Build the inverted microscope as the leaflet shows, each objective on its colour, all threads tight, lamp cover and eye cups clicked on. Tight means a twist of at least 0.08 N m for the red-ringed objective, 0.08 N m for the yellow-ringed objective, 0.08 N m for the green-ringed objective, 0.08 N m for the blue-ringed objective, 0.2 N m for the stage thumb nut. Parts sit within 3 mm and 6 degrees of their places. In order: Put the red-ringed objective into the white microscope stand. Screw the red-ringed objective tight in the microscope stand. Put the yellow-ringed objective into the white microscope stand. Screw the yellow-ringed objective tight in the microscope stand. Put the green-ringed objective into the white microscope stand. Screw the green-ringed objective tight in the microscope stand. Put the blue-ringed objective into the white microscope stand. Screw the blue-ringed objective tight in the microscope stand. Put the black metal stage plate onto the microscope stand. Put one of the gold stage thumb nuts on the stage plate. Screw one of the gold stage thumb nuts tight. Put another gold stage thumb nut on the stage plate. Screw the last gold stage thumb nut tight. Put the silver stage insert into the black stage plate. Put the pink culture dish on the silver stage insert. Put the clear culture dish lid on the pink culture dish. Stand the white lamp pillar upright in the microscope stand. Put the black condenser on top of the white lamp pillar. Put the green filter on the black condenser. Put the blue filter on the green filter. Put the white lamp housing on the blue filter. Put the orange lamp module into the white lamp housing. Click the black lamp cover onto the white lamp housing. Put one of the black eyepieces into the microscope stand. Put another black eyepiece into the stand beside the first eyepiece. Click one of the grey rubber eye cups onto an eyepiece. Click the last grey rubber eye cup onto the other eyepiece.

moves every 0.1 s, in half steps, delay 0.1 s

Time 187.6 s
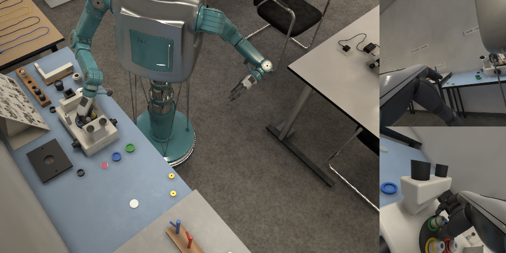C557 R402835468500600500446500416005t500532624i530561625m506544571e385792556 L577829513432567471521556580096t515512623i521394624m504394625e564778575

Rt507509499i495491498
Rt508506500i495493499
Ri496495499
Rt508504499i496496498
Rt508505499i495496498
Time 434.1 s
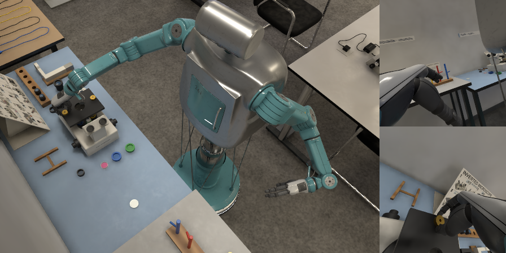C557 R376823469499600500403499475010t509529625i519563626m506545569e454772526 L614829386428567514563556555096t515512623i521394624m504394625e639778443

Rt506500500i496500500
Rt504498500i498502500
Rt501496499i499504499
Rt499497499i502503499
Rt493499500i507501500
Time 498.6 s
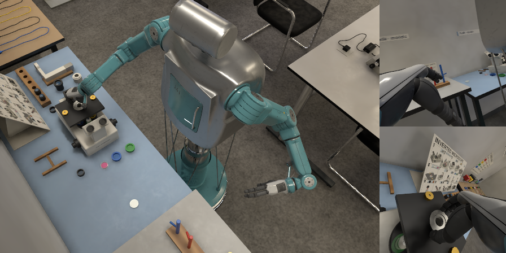C557 R390823481500600501406500534050t515513624i521579625m504578625e449783536 L593829385428567515563556554096t515512623i521394624m504394625e617778442

R501500504477500505500
R501502503486502504500t499514499i501492499m500492498
R500506500
R500508500
R500500500
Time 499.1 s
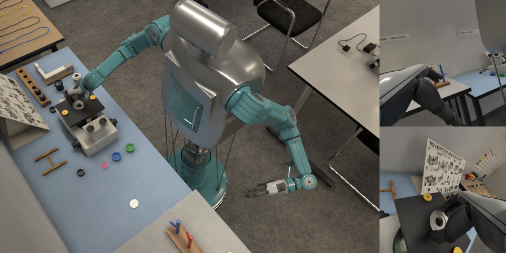C557 R390823481497599490406501534050t514512624i522578625m504578625e452782541 L593829385428567515563556554096t515512623i521394624m504394625e617778442

Rt501515499i499494500m500494499
hold
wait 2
R500500500
Rt501509499i500496499m500496499
Rt500501500i500499500m500499500
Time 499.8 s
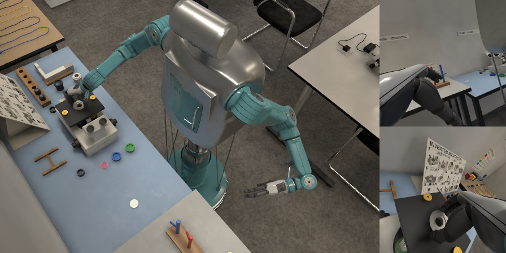C557 R390823481498599490406501534050t514512625i522578626m504578625e452782541 L593829385428567515563556554096t515512623i521394624m504394625e617778442

Rt500499500i500501500m500501500
Rt500499500i500502500m500502500
Rt500499500i500502500m500503500
Rt500498500i500503500m500503500
Rt500493500i500508500m500509500
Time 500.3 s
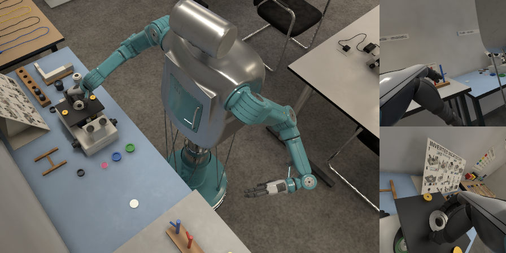C557 R390823481498599490406501534054t515510625i522580626m504580625e452782541 L593829385428567515563556554096t515512623i521394624m504394625e617778442

Rt500495500m501510500
Ri499506500m501510500
Rm501507501
hold
hold
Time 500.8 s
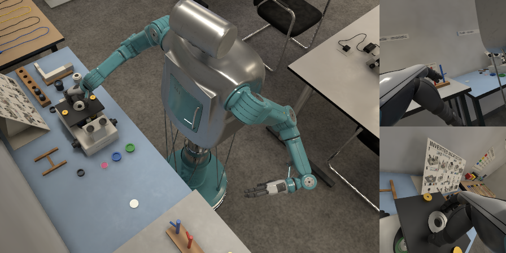C557 R390823481497599490406501534070t515505625i521588626m505592625e452782541 L593829385428567515563556554096t515512623i521394624m504394625e617778442

Rt501500500m500501500
Rm500499500
Rm500498500
R500500500
R500490500m499497500
R500474500
R496460486500498500500m500498500
R493454466502494501500m500499500
R489456439502492501500
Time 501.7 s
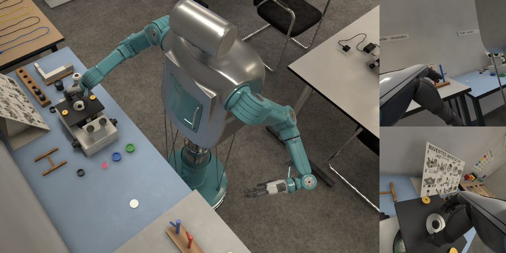C557 R390817479498599490406501533069t515505625i521588626m504589625e448781538 L593829385428567515563556554096t515512623i521394624m504394625e617778442

R486460417502490501500
R484470404502488501500
R482478397502486501500
R488490392500486500500
R500500390500484500500
